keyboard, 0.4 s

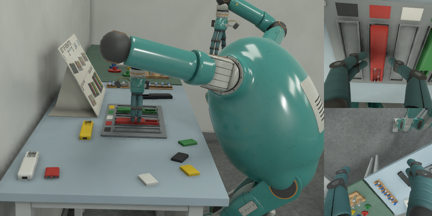R 284 307 1999, 0 100 0, -42 0 -91, 126, tips 0 -75 146, 12 74 147, -12 74 147. L -68 493 1517, 0 100 0, -6 0 100, 48, tips 0 33 145, 12 -32 146, -12 -32 146. Base. Camera 537, 2 29 96, 100 -6 0

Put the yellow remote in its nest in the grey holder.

L> a46 r33 s25 q27
